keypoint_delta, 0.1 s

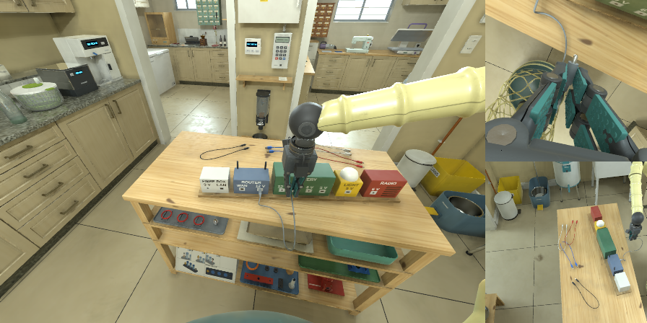R 153 430 409, 0 100 2, 100 0 -3, 11. Base. Camera 631, 0 62 78, 100 0 0

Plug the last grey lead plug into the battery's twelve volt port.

R506554536511501500490501501 B500500500
